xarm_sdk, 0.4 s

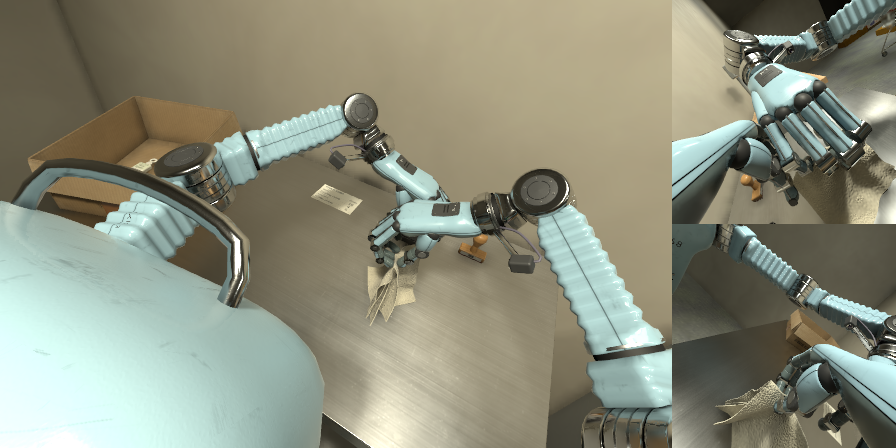R 532 -23 1035, 0 0 -100, -19 98 0, 2, tips 16 79 125, 25 98 127, 7 98 127, -11 95 123, -28 98 107. L 617 -19 1036, -7 -1 -100, -7 100 0, 39, tips 16 -61 127, 25 -117 127, 7 -117 127, -11 -118 122, -28 -121 106. Camera 135 -91 1462, 66 33 -68, 51 -85 9
right.set_servo_cartesian([532.3, -22.7, 1035.1, -179.9, -0.1, -169.1])
right.set_gripper_position(19)
right.move_thumb(16.2, 79.1, 124.8)
right.move_index(24.7, 97.6, 126.5)
right.move_middle(6.6, 98.3, 127.1)
right.move_ring(-10.9, 95.0, 122.6)
right.move_little(-27.9, 97.6, 106.6)
left.set_servo_cartesian([616.9, -19.1, 1036.1, -179.9, -4.1, -175.8])
left.set_gripper_position(310)
left.move_thumb(16.0, -61.2, 127.1)
left.move_index(24.9, -116.9, 127.4)
left.move_middle(6.5, -117.3, 127.2)
left.move_ring(-11.4, -117.7, 122.3)
left.move_little(-28.0, -120.6, 106.2)

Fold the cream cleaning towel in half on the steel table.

right.set_servo_cartesian([532.3, -22.8, 1035.0, -179.9, -0.2, -169.2])
right.set_gripper_position(0)
right.move_thumb(16.3, 80.0, 124.2)
right.move_index(24.6, 96.8, 126.5)
right.move_middle(6.6, 98.1, 126.9)
right.move_ring(-10.9, 94.9, 122.6)
right.move_little(-27.8, 98.4, 106.5)
left.set_servo_cartesian([616.3, -27.3, 1036.5, -180.2, -8.4, -181.6])
left.set_gripper_position(309)
left.move_thumb(16.0, -60.8, 127.1)
left.move_index(24.9, -117.1, 127.4)
left.move_middle(6.5, -117.6, 127.3)
left.move_ring(-11.3, -117.8, 122.3)
left.move_little(-28.0, -120.8, 106.1)
